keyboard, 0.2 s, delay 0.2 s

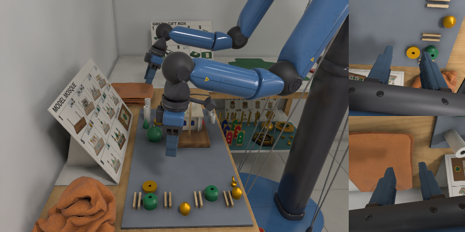R -112 446 1096, -33 94 -7, 21 0 -98, 40. L 3 420 556, -4 100 1, -10 1 -100, 47. Base. Camera 574, 1 51 86, 100 -2 0

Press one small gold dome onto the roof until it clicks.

L> d13 f18 s37 e1 l1
